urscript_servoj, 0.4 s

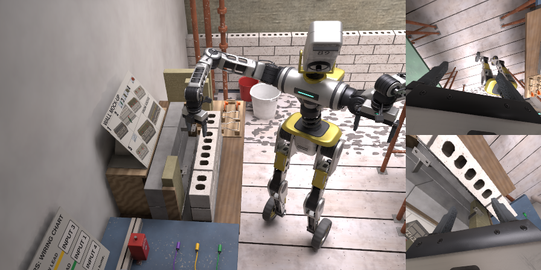R joints 125 55 -123 86 -71 87 23, 478 -351 389, 1 0 -100, -4 100 0, 80. L joints 13 127 19 111 137 -103 28, 280 337 558, 0 0 -100, 0 -100 0, 110. Torso joints 480. Base. Camera 1394 506 1470, -56 -50 -66, -61 79 -8
servoj([2.1784, 0.9585, -2.1549, 1.5020, -1.2344, 1.5251, 0.3985]) # right
rq_move(71) # right
servoj([0.2219, 2.2181, 0.3241, 1.9328, 2.3876, -1.7907, 0.4949]) # left
rq_move(0) # left
set_torso([0.480])
set_base([0.000, 0.000, 0.0000])

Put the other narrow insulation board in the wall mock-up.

servoj([2.1803, 0.9618, -2.1552, 1.5070, -1.2354, 1.5260, 0.4002]) # right
servoj([0.2221, 2.2190, 0.3253, 1.9336, 2.3888, -1.7895, 0.4964]) # left
set_base([0.000, 0.000, -0.2250])
